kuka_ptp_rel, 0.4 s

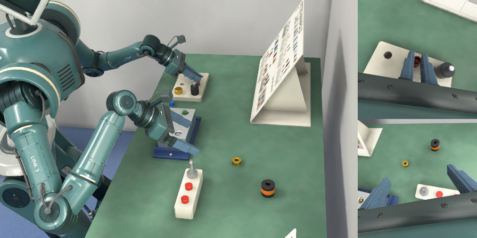R joints 26 55 -14 136 -138 86 39, 467 -265 1035, 76 9 -64, 11 -99 0, 110. L joints 12 35 -14 122 -158 72 24, 515 250 907, 76 -9 -65, -12 -99 0, 13. Torso joints 388. Base. Camera 460 -1263 1799, -1 82 -58, 100 -4 -8

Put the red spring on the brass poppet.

L: PTP_REL {A1 4.16, A2 0.50, A3 0.44, A4 2.45, A5 2.66, A6 5.73, A7 0.52}
L: GRIP(6.3)
